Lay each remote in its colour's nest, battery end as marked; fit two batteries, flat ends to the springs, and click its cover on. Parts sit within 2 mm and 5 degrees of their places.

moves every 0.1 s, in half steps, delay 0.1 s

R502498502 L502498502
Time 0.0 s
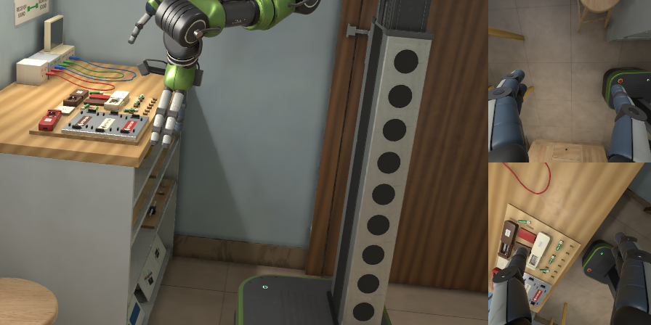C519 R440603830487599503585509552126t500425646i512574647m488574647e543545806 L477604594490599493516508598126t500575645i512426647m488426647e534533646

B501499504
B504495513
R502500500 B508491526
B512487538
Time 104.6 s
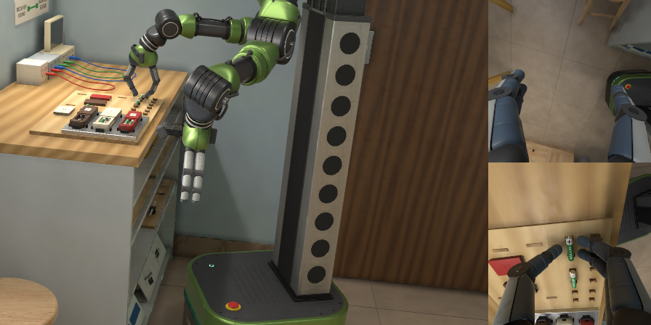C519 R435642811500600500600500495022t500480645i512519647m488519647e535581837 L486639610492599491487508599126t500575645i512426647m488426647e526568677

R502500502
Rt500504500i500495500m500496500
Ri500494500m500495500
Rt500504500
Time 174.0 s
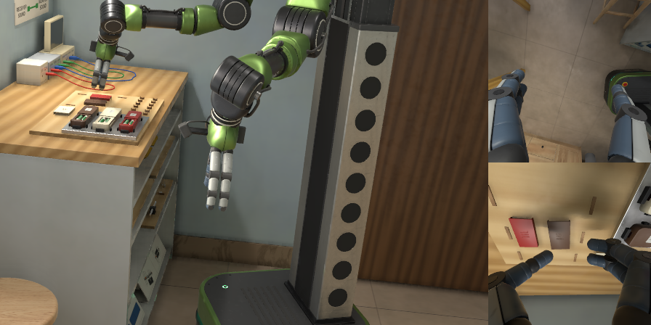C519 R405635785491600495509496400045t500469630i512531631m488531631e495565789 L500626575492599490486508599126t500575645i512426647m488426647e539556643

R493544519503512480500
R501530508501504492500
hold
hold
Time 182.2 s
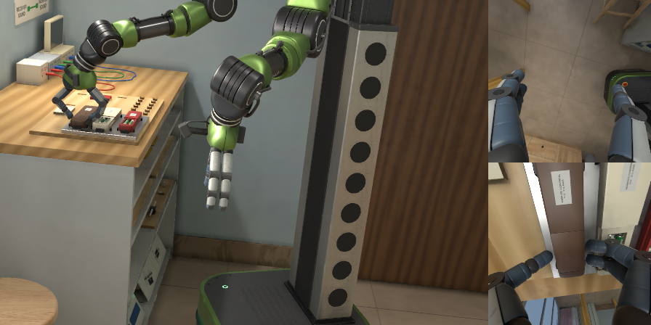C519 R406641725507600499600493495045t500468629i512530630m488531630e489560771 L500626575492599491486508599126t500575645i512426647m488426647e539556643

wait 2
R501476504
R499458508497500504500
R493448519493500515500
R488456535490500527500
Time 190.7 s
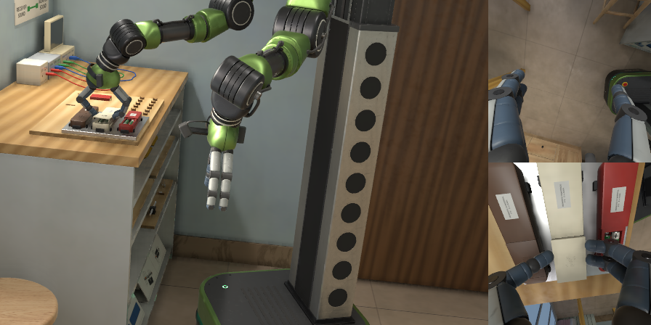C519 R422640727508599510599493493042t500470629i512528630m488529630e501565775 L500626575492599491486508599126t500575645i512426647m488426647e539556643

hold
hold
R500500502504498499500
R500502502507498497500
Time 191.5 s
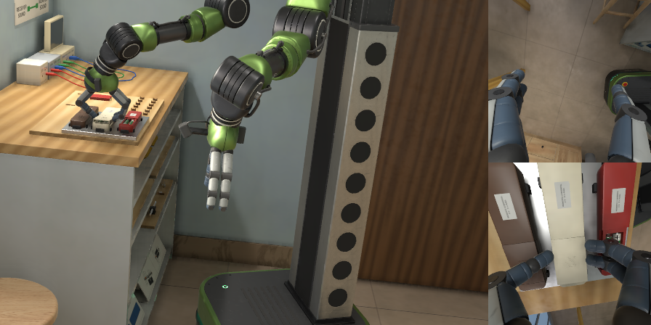C519 R422641727511598514599489493042t500470629i512528630m488529630e498563772 L500626575492599491486508599126t500575645i512426647m488426647e539556643

hold
hold
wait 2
R502500502
R502494502
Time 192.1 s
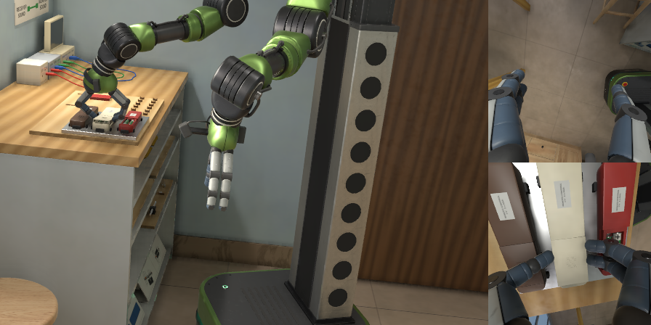C519 R422641727513598514599488493041t500471628i512528630m488530630e497563771 L500626576492599491486508599126t500575645i512426647m488426647e539556643

R502488502
R502486502502500498500
R502490502510498500500
R502494502516498501500
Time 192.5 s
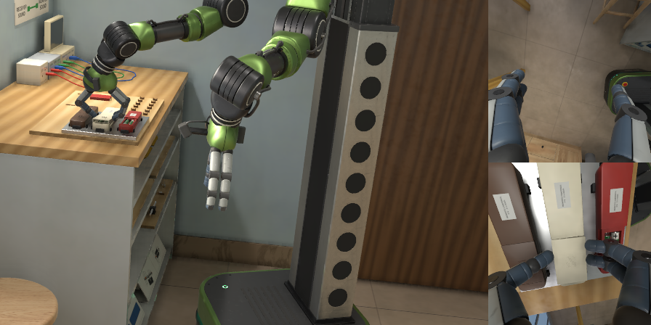C519 R422640727514598515599487493042t500470629i512528630m488529630e497563771 L500626575492599491486508599126t500575645i512426647m488426647e539556643

R502498502518498501500
R502500502514500500500
R502502502508500499500
R502500502
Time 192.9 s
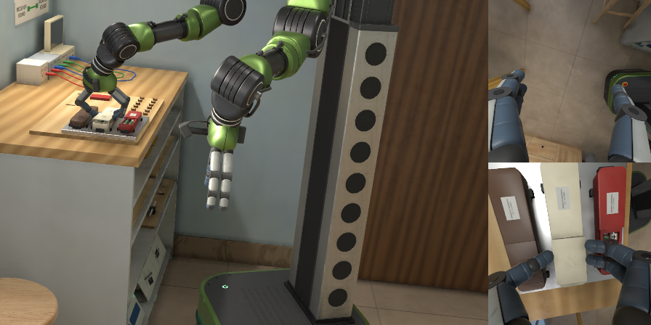C519 R422640727513596524599488492042t500470629i512528630m488529630e494561768 L500626575492599491486508599126t500575645i512426647m488426647e539556643

hold
hold
hold
R502492502
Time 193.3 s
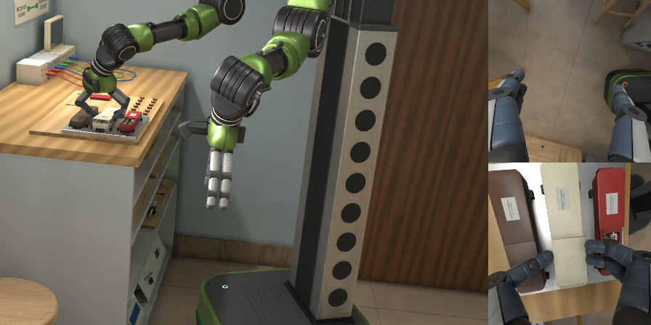C519 R422640727513596525599488492042t500470629i512528630m488529630e494561767 L500626576492599491486508599126t500575645i512426647m488426647e539556643

R502488502502500500500
R502488502504498499500
R502492502509496495500
R502498502511496496500
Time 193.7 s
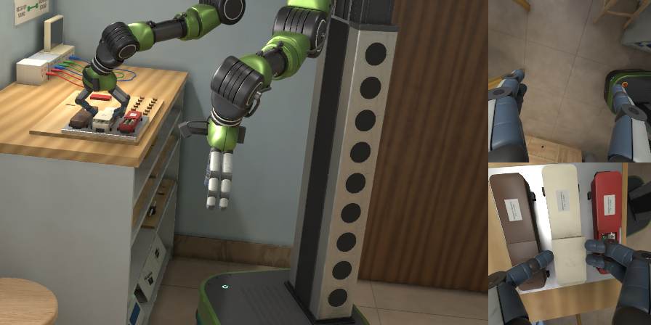C519 R422638727514595528599487493042t500470629i512528630m488529630e494560767 L500626575492599491486508599126t500575645i512426647m488426647e539556643

R500502500511496496500
hold
hold
hold
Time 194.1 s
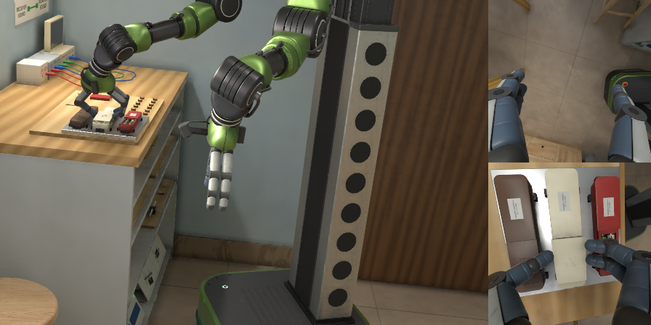C519 R422639727515593532599486494042t500470629i512528630m488529630e492559764 L500626575492599491486508599126t500575645i512426647m488426647e539556643

hold
R501500504498500502500
R501504504495500503500
R501508504496500501500
R504510503496502499500
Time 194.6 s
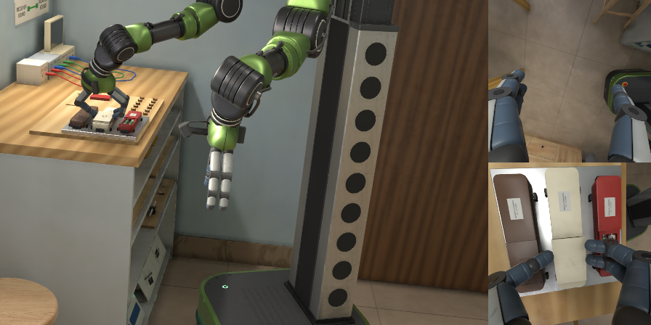C519 R422640727514594531599487494042t500470629i512528630m488529630e493559765 L500626575492599491486508599126t500575645i512426647m488426647e539556643

R502510502499502496500
R502508502499502496500
R502506502
R502502502
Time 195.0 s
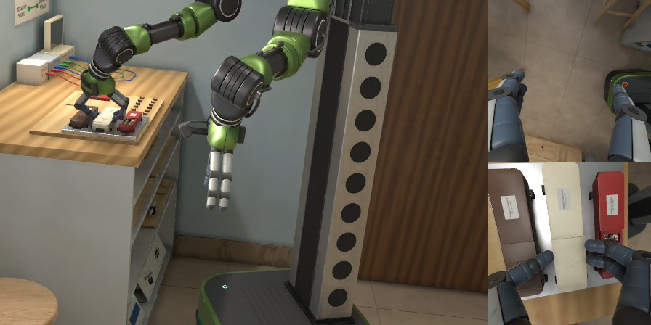C519 R422641727517594530599485493041t500471629i512528630m488529630e491558764 L500626575492599491486508599126t500575645i512426647m488426647e539556643

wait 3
R502498502
Rm500499500
Rt500499500i500501500m500501500
Rt500498500i500503500m500502501
Rt500497500m500502501
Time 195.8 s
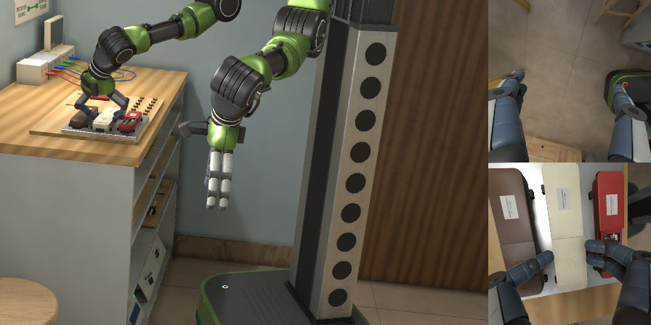C519 R422641727517594530599485493043t500470628i512530630m488531630e492559765 L500626575492599491486508599126t500575645i512426647m488426647e539556643

Rm500502501
Rm500501500
Rm500500499
Rt500497501
R500498502494500501500
R498496500489498506500
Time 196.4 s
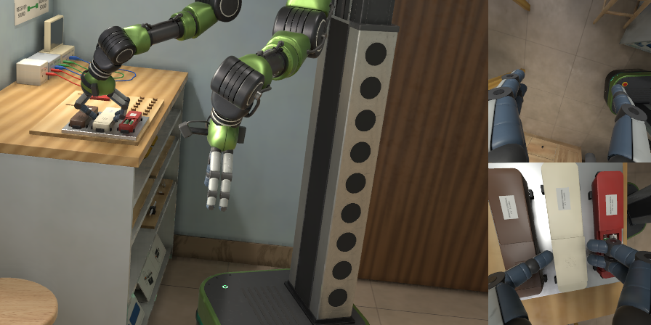C519 R422641727516594529599485493045t500469628i512531630m488531630e492559765 L500626575492599491486508599126t500575645i512426647m488426647e539556643

R499492496480498511500t500497501
R501490494475498514500t500497501
R501490492471498518500
R501490492471496518500t500500501i500501500
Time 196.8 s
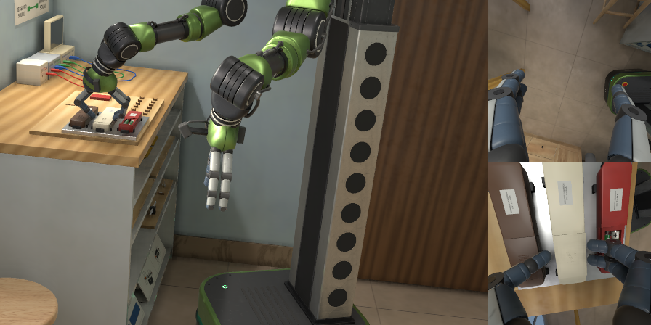C519 R422639725509598516600492496048t500466630i512531630m488531630e498563771 L500626575492599491486508599126t500575645i512426647m488426647e539556643

R501490494473496516500t500501500m500501501
R501492496478498513500
R500494498484500510500
R500496498489500506500
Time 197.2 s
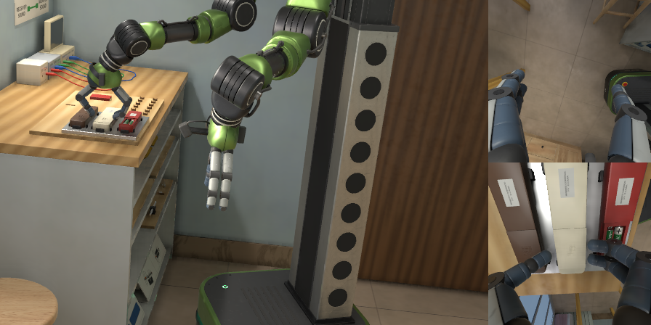C519 R421638724500600502600500498048t500467630i512532630m488532631e504566777 L500626576492599491486508599126t500575645i512426647m488426647e539556643

hold
hold
hold
Rt500504500i500496500m500496500
Rt500512500i500488500m500488500
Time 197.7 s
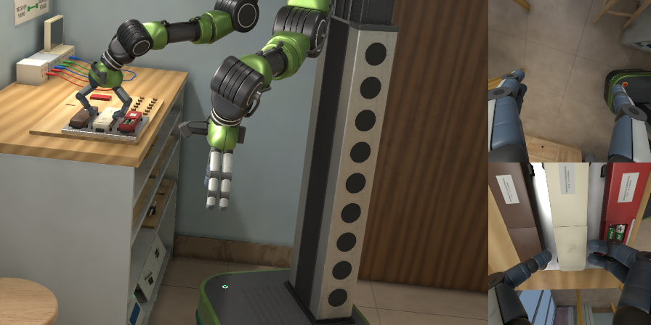C519 R421638723499600500600501498048t500467630i512532630m488532631e505567778 L500626575492599491486508599126t500575645i512426647m488426647e539556643

Rt500512500
Rt500512500i500488500m500488500
Rt500502499i500499500m500498499
Rt500503500i500498500m500497500
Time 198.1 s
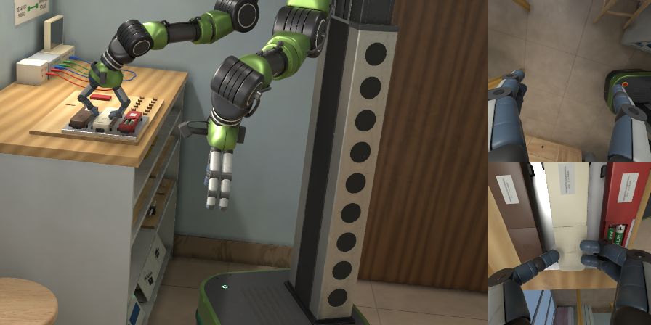C519 R421638723499600500600501498022t500480630i512519630m488520631e505567778 L500626575492599491486508599126t500575645i512426647m488426647e539556643

Rt500502499m500499499
Ri500498499m500498499
Rt500501500i500499500m500499500
Rt500501500i500499500m500499500
Rt500501501i500498501m500498501
Rt500501500i500499500m500499500
Ri500498500m500498500
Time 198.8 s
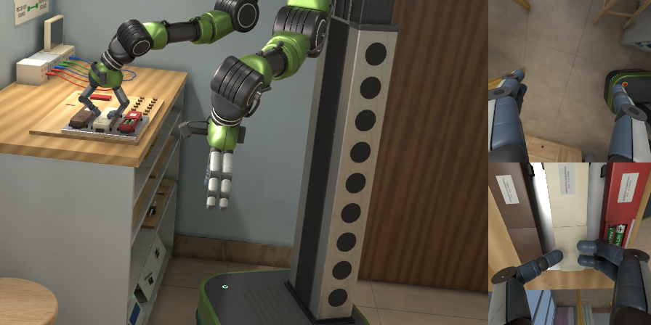C519 R421638723499600500600501498017t500483629i512517631m488517631e505567778 L500626575492599491486508599126t500575645i512426647m488426647e539556643

R502504502m500499500
R502508502
R502512502
R500510502
R502508502
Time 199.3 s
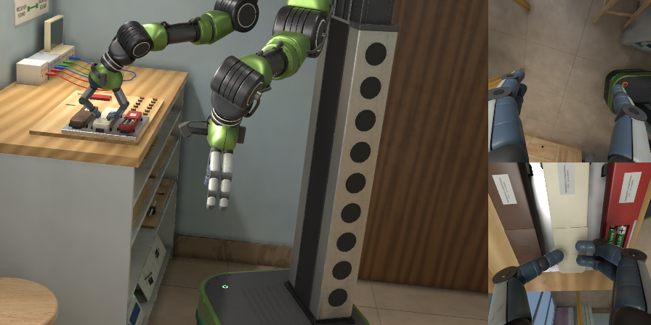C519 R421639723499600500600501499016t500484629i512516630m488516631e505567778 L500626575492599491486508599126t500575645i512426647m488426647e539556643

Rt500499501
hold
hold
R500488510500504500500t500498502
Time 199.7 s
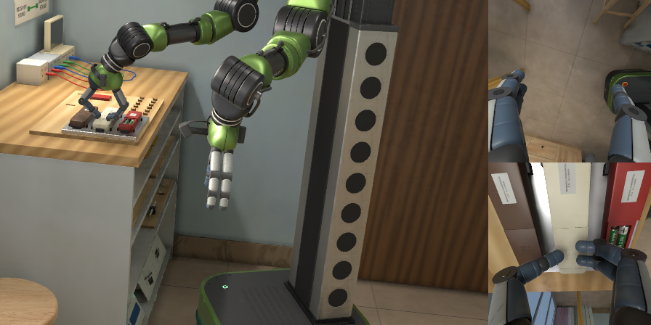C519 R421640723498600500600502499015t500484628i512516630m488516630e505567778 L500626576492599491486508599126t500575645i512426647m488426647e539556643

R498472524498512502500
R490466559495530507500
R487472593490550513500t500501500
R483484619488564514500
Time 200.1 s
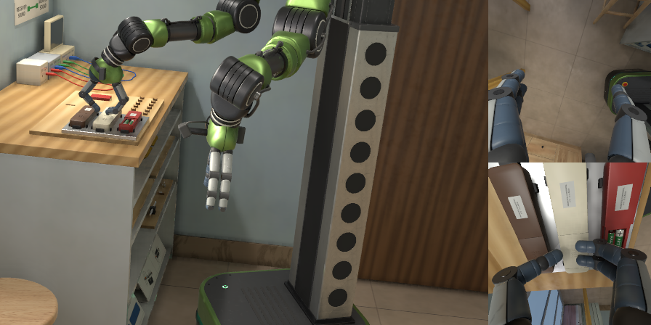C519 R419635734494600496597505478017t500482630i512516630m488516631e508568782 L500626575492599491486508599126t500575645i512426647m488426647e539556643

R479490626488570514500t500496499i500504500m500504500
R477496630490570511500t500488499i500513500m500513500
R477498630490572509500t500487500i500513500m500513500
R475500630491572503500t500491500
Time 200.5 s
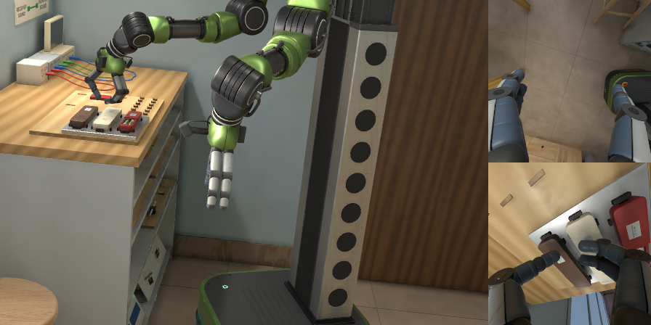C519 R414634756485599493578508438038t500472630i512527630m488527631e513570788 L500626576492599491486508599126t500575645i512426647m488426647e539556643

R477500630494572499500
R475502630495572493500
R475504630496572489500
R473506627496572485500
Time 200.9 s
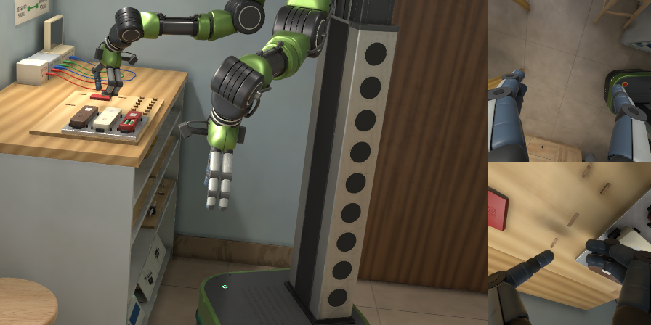C519 R410635779487599496545502411043t500470630i512529630m488530631e509569790 L500626575492599491486508599126t500575645i512426647m488426647e539556642

R475508628497570481500
R476510622497568479500
R478514612497562479500
R484524583499544484500
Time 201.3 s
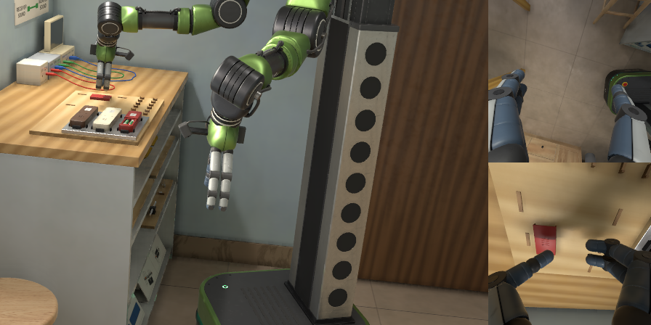C519 R405637800497600497506497400043t500470630i512529630m488530631e495565792 L500626575492599491486508599126t500575645i512426647m488426647e539556642

R492530549500526490500
R498524522
hold
hold
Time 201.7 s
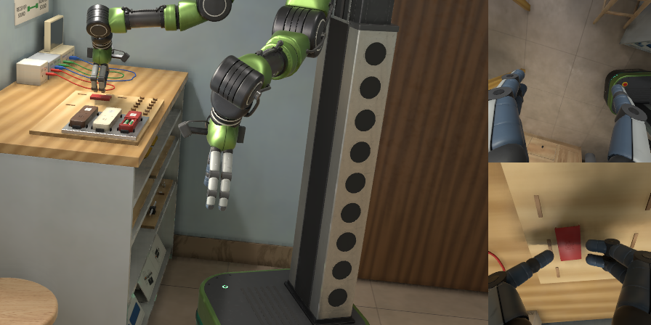C519 R405641804500600497498497400043t500470630i512529630m488530631e488563794 L500626576492599490486508599126t500575645i512426647m488426647e539556643

hold
hold
R500516500
R502530500
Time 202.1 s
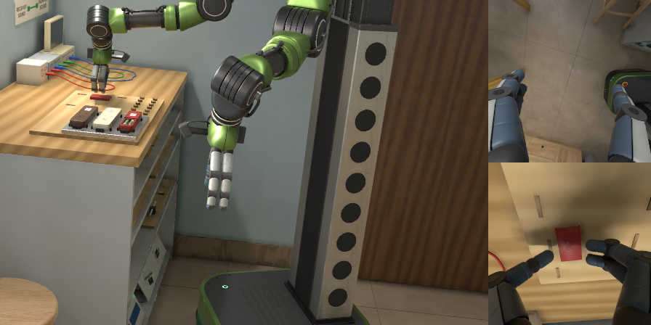C519 R405642804500600497498497400043t500470630i512529630m488530631e488563793 L500626576492599491486508599126t500575645i512426647m488426647e539556643

R502534500502498500500
R502526500
hold
hold
